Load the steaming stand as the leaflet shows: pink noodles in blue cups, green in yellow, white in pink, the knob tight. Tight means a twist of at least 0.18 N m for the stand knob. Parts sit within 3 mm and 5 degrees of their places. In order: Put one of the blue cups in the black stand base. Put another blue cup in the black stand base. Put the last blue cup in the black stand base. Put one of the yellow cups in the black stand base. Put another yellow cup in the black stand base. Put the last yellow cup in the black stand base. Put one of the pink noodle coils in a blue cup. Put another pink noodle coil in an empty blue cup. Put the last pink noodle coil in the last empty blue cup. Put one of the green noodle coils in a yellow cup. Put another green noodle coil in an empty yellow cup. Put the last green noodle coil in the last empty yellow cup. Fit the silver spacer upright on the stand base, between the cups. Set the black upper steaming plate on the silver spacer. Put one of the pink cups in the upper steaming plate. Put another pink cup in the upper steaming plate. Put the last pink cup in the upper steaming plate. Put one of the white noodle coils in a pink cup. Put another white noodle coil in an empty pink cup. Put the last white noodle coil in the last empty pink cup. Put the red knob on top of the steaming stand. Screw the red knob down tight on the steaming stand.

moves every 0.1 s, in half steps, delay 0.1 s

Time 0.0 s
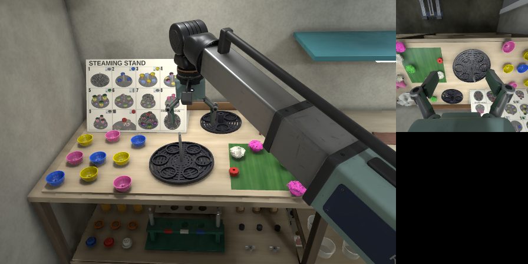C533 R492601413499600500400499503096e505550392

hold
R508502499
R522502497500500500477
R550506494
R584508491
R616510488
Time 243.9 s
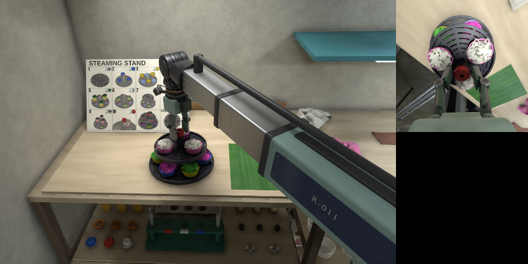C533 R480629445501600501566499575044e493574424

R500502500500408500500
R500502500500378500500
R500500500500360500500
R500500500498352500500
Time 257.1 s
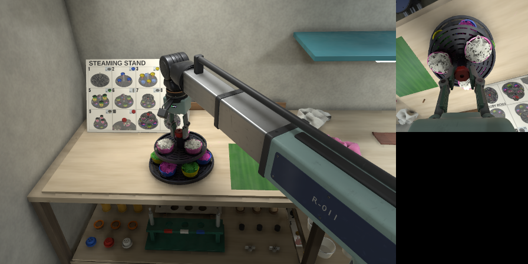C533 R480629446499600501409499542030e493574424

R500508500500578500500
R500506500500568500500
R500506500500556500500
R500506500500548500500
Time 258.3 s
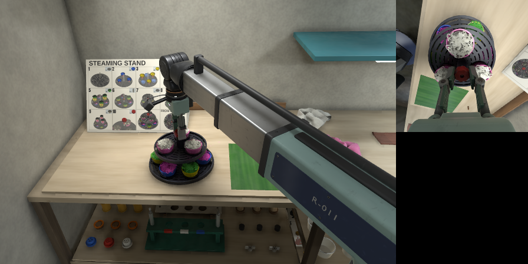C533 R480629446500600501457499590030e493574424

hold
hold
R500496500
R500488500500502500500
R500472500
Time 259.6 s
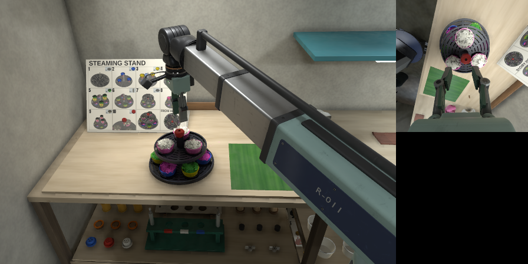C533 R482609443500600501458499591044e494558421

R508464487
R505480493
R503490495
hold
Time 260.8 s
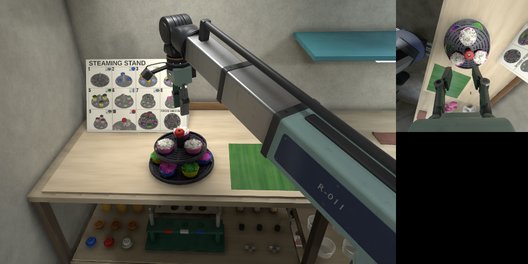C533 R483603440500600501458499591044e496551419

done
